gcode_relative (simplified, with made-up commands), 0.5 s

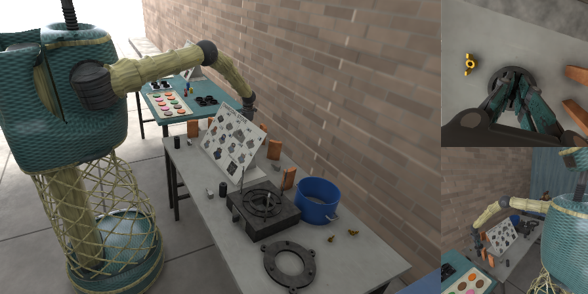R 915 43 35, 0 0 -100, -8 -100 0, 13. Base. Camera 14 -1231 892, 41 73 -54, 88 -47 3

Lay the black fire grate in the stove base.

G91 G1 X-15.5 Y-34.9 Z94.8 A-0.2 B0.1 C-5.1 S0.0
